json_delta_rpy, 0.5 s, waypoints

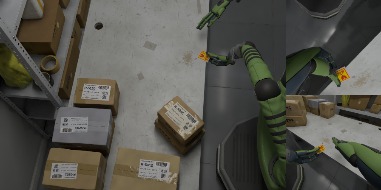R 400 -576 97, -26 33 -91, 94 29 -17, 31, tips 62 122 84, 27 162 112, 4 173 119. L 451 -430 3, 88 -32 -34, 32 -12 94, 40, tips 15 -14 146, 23 -68 144, 6 -70 143. Camera 604 570 1736, 10 -39 -92, -99 -12 -6

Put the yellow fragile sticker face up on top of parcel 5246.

{"right": {"position": {"x": -0.1, "y": -0.1, "z": 0.0}, "thumb": {"thumb_x": 0.1, "thumb_y": 0.0, "thumb_z": 0.0}, "index": {"index_x": 0.1, "index_y": 0.1, "index_z": -0.1}, "middle": {"middle_x": 0.3, "middle_y": -0.1, "middle_z": 0.0}}, "left": {"position": {"x": -0.2, "y": -0.1, "z": -0.2}, "grip": 0.12, "thumb": {"thumb_x": 0.0, "thumb_y": -13.3, "thumb_z": 0.2}, "index": {"index_x": 0.1, "index_y": 12.2, "index_z": -0.4}, "middle": {"middle_x": 0.1, "middle_y": 12.4, "middle_z": 0.0}}}
